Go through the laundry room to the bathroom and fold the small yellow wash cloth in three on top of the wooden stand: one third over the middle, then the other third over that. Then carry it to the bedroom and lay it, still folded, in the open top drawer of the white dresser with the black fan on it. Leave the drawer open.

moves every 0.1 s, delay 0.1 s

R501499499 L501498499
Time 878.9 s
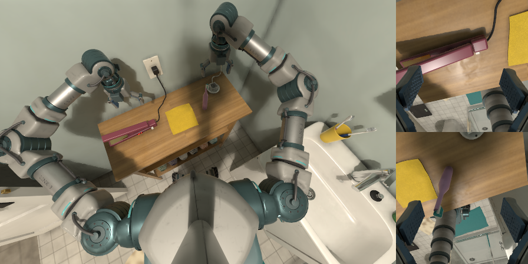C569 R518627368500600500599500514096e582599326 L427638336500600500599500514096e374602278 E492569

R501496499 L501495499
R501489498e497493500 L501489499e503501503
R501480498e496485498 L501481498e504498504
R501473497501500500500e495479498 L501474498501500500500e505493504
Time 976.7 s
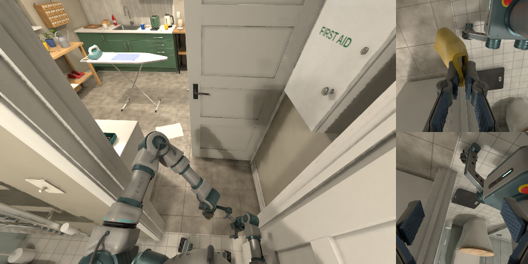C546 R546776304455589504527517405096e561704223 L513713305499600497476497403007e458606332 E514546

B518499507
B508500503
B505500501
B509500501
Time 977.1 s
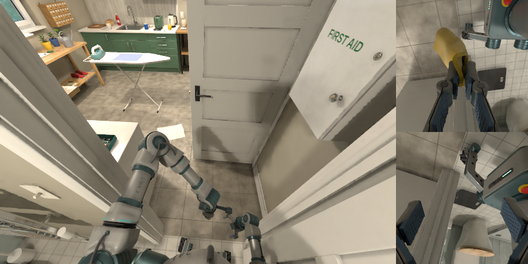C546 R546776304455589504527517405096e562704225 L513713305499600497476497403007e458606334 E514546

B516500502
B523500503
B530500504
B537499505
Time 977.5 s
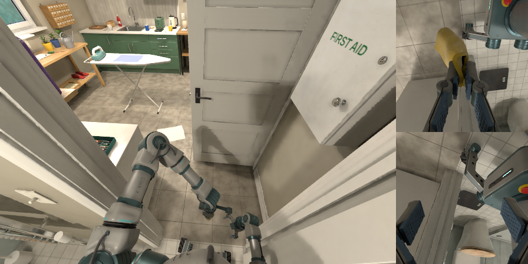C546 R547776305455589504527518405096e562704225 L513713306500600497476497403007e459607333 E514546

B544499505
B549499506
B554500507
B560500508
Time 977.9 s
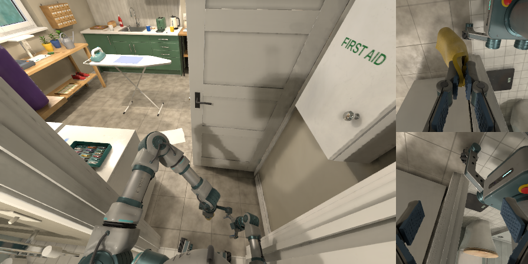C546 R547776305455589504527518405096e562704224 L513713306500600497476497403007e458607332 E514546

B564500508
B567499508
B569499509
B571500509
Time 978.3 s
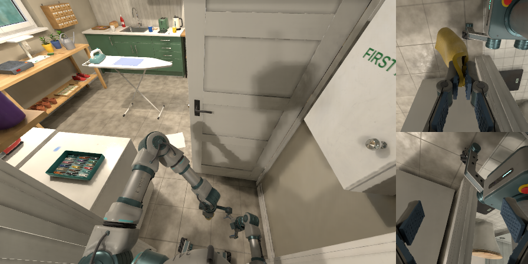C546 R547776304455589504527518405096e561704222 L513713306500600497476497403007e458607331 E514546

B573500509
B574499509
B573499510
B572500509
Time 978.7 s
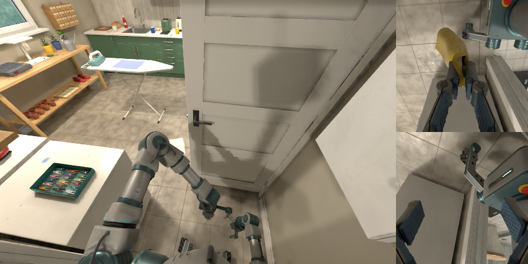C546 R547776304455589504527518405096e561704222 L513713306500600497476497403007e458606331 E514546

B571500509
B569499509
B565499508
B561500508
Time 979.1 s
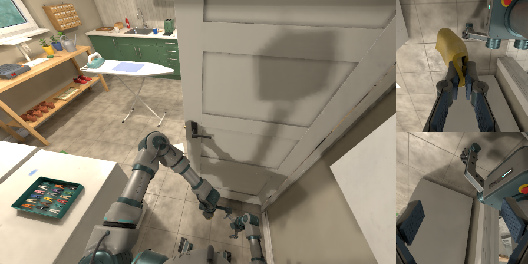C546 R547776304455589504527518405096e561704222 L513713306500600497476497403007e458606331 E514546

B557500507
B553499507
B546499506
B540500505
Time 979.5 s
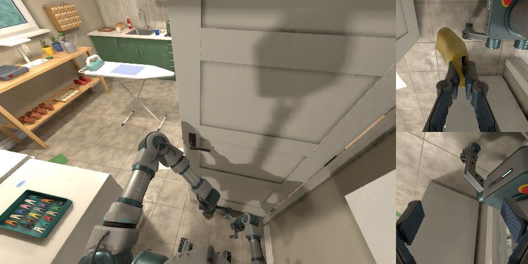C546 R547776304455589504527518405096e562704223 L513713306500600497476497403007e458606331 E514546

B534500504
B528500504
B521500503
B514500502
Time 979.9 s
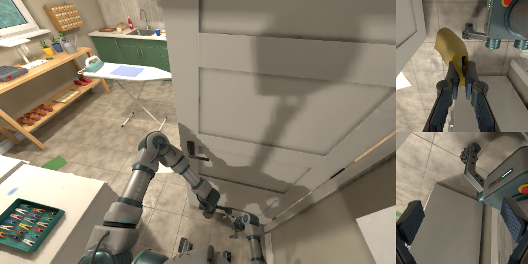C546 R546776304455589504527518405096e562704224 L513713306499600497476497403007e458606333 E514546

L499498498
hold
hold
hold
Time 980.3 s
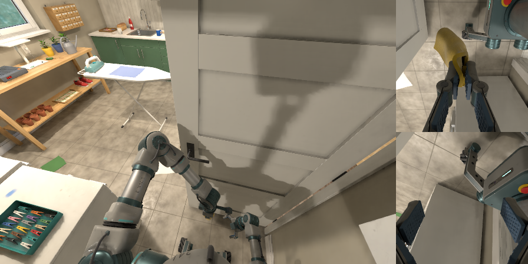C546 R547776304455589504527518405096e562704226 L513713306500600497476497403007e459606334 E514546

hold
hold
hold
hold
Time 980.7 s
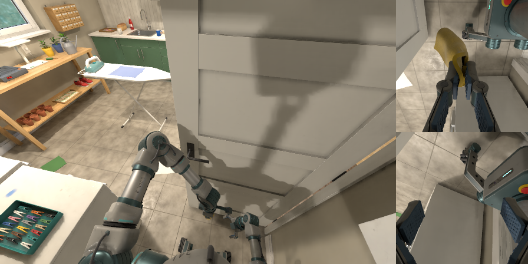C546 R547776304455589504527518405096e562704226 L513713306499600497476497403007e459606334 E514546

hold
hold
R503488509505502499489
R506477518509505497475
R508469525513507496500
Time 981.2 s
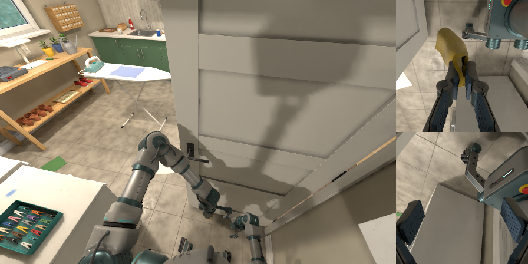C546 R547774306455589507526520406096e562704225 L513713306499600497476497403007e459606334 E514546

R508465529515507496470
R509463531515508495500
R509463531515508495479
R509463531516508495500
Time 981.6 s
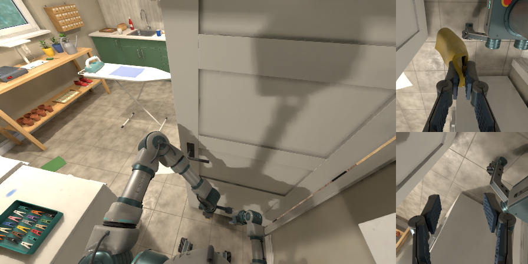C546 R551760318463588529518537409056e560704223 L513713306499600497476497403007e459606334 E514546

R509463530516508495478
R509463530516508496500
R510463530516508496479
R510462531516508495500
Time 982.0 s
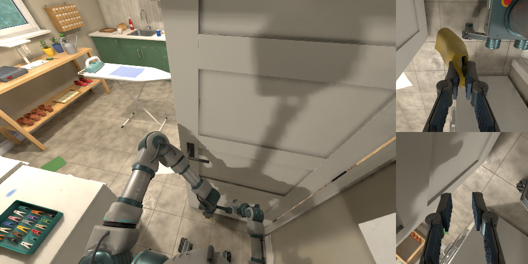C546 R555745331474581552511556418027e557704224 L513713306500600497476497403007e459606334 E514546

R510463530516508495481
R509467528514507496500
R507473526512506496500
R506482523508504497500
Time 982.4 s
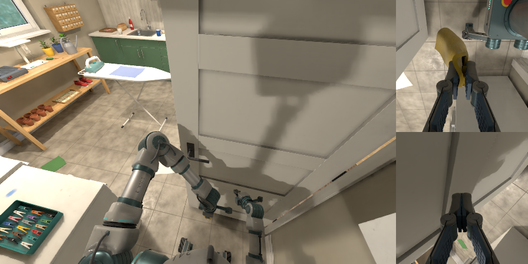C546 R560730344486569571506572431000e554704228 L513713306500600497476497403007e459606334 E514546

R505491519
R505496518
R505498518
R506498521
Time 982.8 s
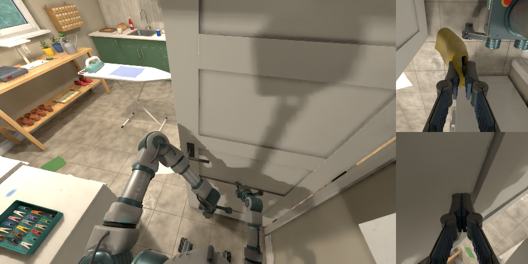C546 R562726353490564576506576436000e553703234 L513713306500600497476497403007e459606334 E514546

R507498525
R509498529
R511498531
R513498532
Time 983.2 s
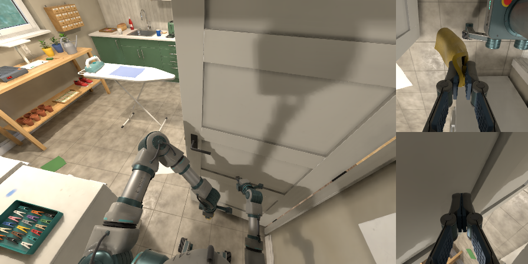C546 R565726364489564576506577436000e556701244 L513713306500600497476497403007e459606334 E514546

R514498531
R515498530
R516498530
R517498529
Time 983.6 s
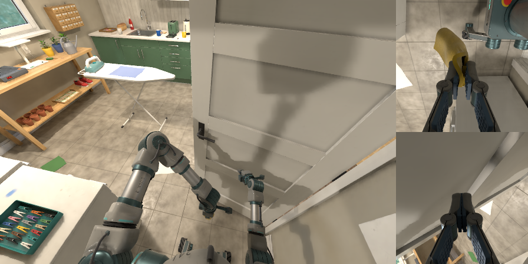C546 R571726378489564576506577436000e561696258 L513713306500600497476497403007e459606334 E514546

R519497528
R518497525500501500500
R514499518
R503506498497499501500
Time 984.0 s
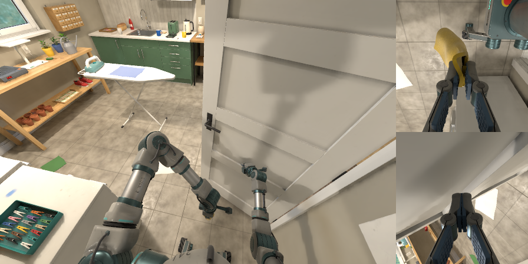C546 R579726390490564576506577436000e567688270 L513713306500600497476497403007e459606334 E514546

R493512478494497502500
R486517465492495502500e501514479
R484521460491495502500e501515476
R483523458490495503500
